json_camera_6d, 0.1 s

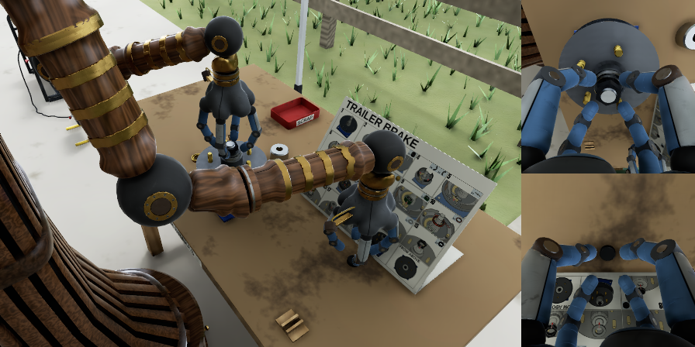R 225 170 915, -1 75 66, 16 -66 74, 53, tips 0 -36 178, 36 0 179, 0 37 178, -37 0 179. L -79 -78 1013, -1 75 67, 23 -65 73, 52, tips 0 35 179, 36 0 179, 0 -36 179, -36 0 179. Base. Camera 797, 0 -75 -66
{"right": {"position": [0.225, 0.170, 0.915], "rotation": [-0.987, -0.111, 0.114, 0.159, -0.655, 0.738], "gripper": 0.053, "thumb": [0.000, -0.036, 0.178], "index": [0.036, 0.000, 0.179], "middle": [0.000, 0.037, 0.178], "ring": [-0.037, 0.000, 0.179]}, "left": {"position": [-0.079, -0.078, 1.013], "rotation": [-0.974, -0.155, 0.164, 0.226, -0.649, 0.727], "gripper": 0.052, "thumb": [0.000, 0.035, 0.179], "index": [0.036, 0.000, 0.179], "middle": [0.000, -0.036, 0.179], "ring": [-0.036, 0.000, 0.179]}, "base": [0.000, 0.000, 0.000]}

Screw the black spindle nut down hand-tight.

{"right": {"position": [0.225, 0.170, 0.916], "rotation": [-0.987, -0.111, 0.114, 0.159, -0.655, 0.739], "gripper": 0.054, "thumb": [0.000, -0.036, 0.178], "index": [0.036, 0.000, 0.179], "middle": [0.000, 0.037, 0.178], "ring": [-0.036, 0.000, 0.179]}, "left": {"position": [-0.079, -0.078, 1.013], "rotation": [-0.985, 0.108, -0.136, -0.173, -0.657, 0.733], "gripper": 0.052, "thumb": [0.000, 0.036, 0.179], "index": [0.036, 0.000, 0.179], "middle": [0.000, -0.036, 0.179], "ring": [-0.036, 0.000, 0.179]}, "base": [0.000, 0.000, 0.000]}
